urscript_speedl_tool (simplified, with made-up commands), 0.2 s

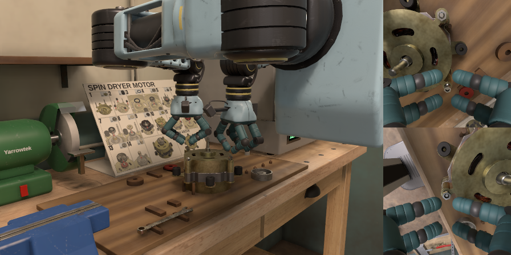R 109 212 799, 0 100 0, -47 0 88, 11, tips 19 -14 109, 19 14 109, -19 14 109, -19 -14 109. L -12 207 868, 0 100 0, -100 0 4, 10, tips 19 13 109, 19 -13 109, -19 -13 109, -19 13 109. Base. Camera 318, 0 18 98, 100 0 0

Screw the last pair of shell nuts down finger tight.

right: speedl(in_tool([0.000, 0.000, 0.010, 0.01, 0.00, 0.03]), a=5)
right: rq_move(238)
right: set_thumb([0.000, 0.010, -0.010])
right: set_index([0.000, -0.016, -0.008])
right: set_middle([0.000, -0.012, -0.010])
right: set_ring([0.000, 0.015, -0.010])
left: speedl(in_tool([-0.002, 0.002, 0.023, 0.00, 0.00, 0.00]), a=5)
left: rq_move(240)
left: set_thumb([0.000, -0.010, -0.005])
left: set_index([0.000, 0.016, -0.010])
left: set_middle([0.000, 0.018, -0.011])
left: set_ring([0.000, -0.012, -0.010])
set_base([0.000, 0.000, 0.00])
